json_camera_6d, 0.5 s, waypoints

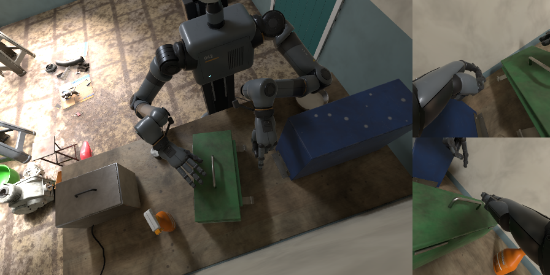R -68 116 852, 37 59 72, 61 43 -67, 28, tips 57 103 74, 33 143 96, 6 153 101, -22 144 97. L 189 49 782, 3 62 78, -17 -77 62, 0, tips 36 -77 95, 30 -110 121, 6 -40 65, -13 -38 59. Camera 973, -14 -40 -90
{"right": {"position": [-0.068, 0.116, 0.852], "rotation": [0.702, -0.685, 0.193, 0.606, 0.433, -0.667], "gripper": 0.028, "thumb": [0.057, 0.103, 0.074], "index": [0.033, 0.143, 0.096], "middle": [0.006, 0.153, 0.101], "ring": [-0.022, 0.144, 0.097]}, "left": {"position": [0.189, 0.049, 0.782], "rotation": [-0.985, 0.147, -0.085, -0.168, -0.769, 0.616], "gripper": 0.000, "thumb": [0.036, -0.077, 0.095], "index": [0.030, -0.110, 0.121], "middle": [0.006, -0.040, 0.065], "ring": [-0.013, -0.038, 0.059]}}

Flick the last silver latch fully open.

{"done": true}
